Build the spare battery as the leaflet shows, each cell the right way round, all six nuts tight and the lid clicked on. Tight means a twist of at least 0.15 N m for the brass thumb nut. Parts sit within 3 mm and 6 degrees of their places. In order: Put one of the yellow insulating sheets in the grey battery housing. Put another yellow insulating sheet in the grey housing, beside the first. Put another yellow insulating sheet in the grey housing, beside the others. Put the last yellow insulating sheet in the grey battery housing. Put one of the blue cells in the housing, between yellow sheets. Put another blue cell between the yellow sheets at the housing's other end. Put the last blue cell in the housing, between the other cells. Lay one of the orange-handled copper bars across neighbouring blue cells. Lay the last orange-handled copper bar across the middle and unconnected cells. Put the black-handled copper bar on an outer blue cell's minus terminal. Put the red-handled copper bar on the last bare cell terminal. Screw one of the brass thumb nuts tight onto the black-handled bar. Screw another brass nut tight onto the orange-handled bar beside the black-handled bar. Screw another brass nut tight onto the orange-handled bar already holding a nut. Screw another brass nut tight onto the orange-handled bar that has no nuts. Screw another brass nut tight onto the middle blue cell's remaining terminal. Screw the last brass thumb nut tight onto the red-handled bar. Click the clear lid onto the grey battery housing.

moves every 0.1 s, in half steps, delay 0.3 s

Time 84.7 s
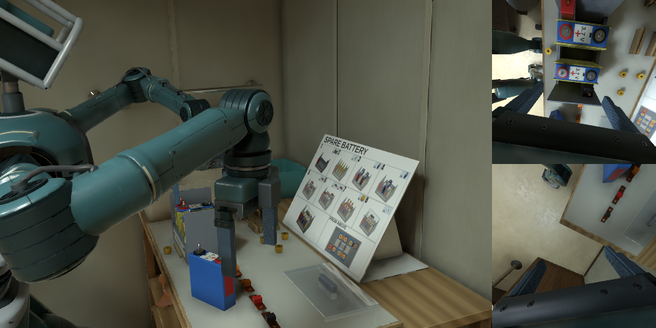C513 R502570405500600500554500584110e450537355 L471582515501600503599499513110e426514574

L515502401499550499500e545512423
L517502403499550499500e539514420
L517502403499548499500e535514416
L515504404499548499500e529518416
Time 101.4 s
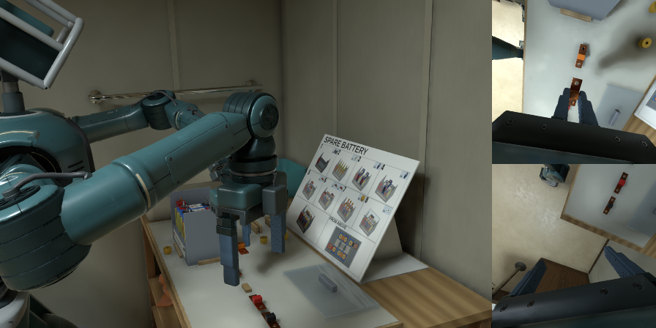C513 R503571402500600500557500582110e449538354 L492593482502600503594498533017e444523541

L448466576501502501500e458474580
L445474579e452478580
L444480580e445482579
L442482581e441488577
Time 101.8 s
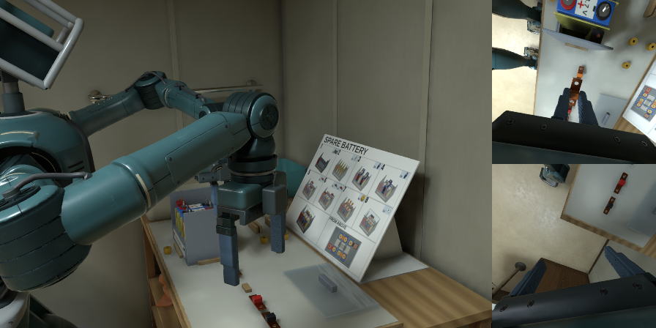C513 R503571402500600500557500582110e449538354 L481581497502600502594498533017e436514559

L442486581e437494576
L444494580e435502571
L452522569e447516560
L464548552e466522542
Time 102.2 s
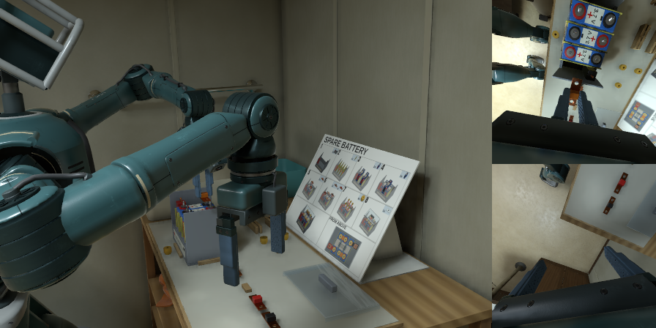C513 R503571402500600500557500582110e449538354 L469576515502600502594498533017e422511577

L480550528501502501500
L493536510
L500522503
L500510500
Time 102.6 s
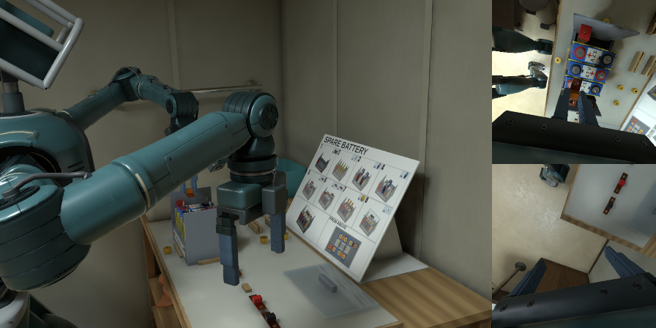C513 R503571402500600500557500582110e449538354 L460582528501600502595499533017e414515586

hold
L500502500
hold
hold
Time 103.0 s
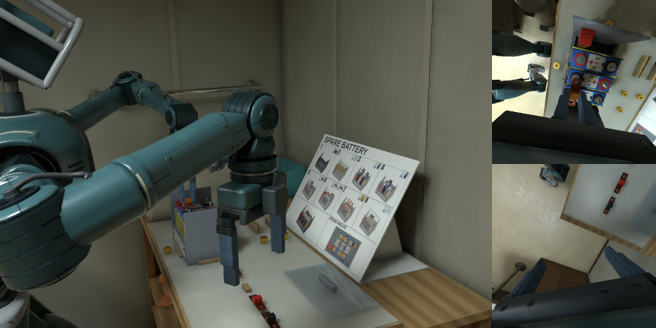C513 R503571402500600500557500582110e449538354 L459586529501600503595499532017e415517587

hold
L500504500499502501500
L501510501499504501500
L501512501
L500512500
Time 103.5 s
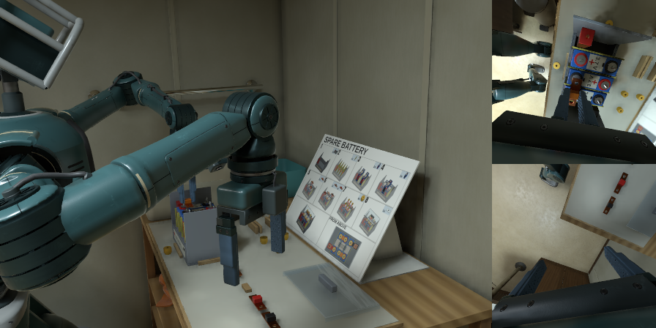C513 R503571402500600500557500582110e449538354 L459586529500600503595499532017e415517587

L499514499
L500516500
L500514500
L500512500
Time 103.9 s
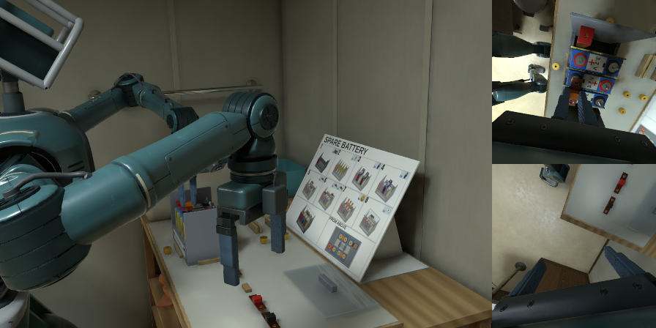C513 R503571402500600500557500582110e449538354 L460589529500600502595499530017e415519587

hold
L500502500
hold
hold
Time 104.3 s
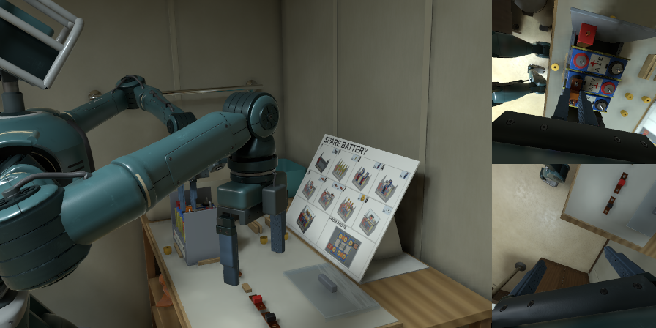C513 R503571402500600500557500582110e449538354 L460592529500600502595499530017e416520587

L500502500500500500515
L500502500500500500511
L500500500
hold
hold
